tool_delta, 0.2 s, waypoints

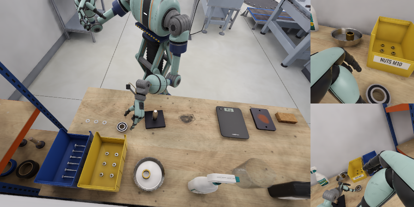R -285 399 809, 75 52 -42, -47 -4 -88, 96, tips 15 -12 123, 21 106 124, 4 106 125, -13 107 122. L -99 737 397, -56 78 -27, -45 -1 90, 54, tips 15 1 124, 15 -94 126, 6 -43 74, -10 -40 66. Camera 797, 6 81 58, 100 -7 0

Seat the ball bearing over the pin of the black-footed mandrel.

R500500500500500500500 L503503518500500500493t500494501i500505501m500500499r500500499
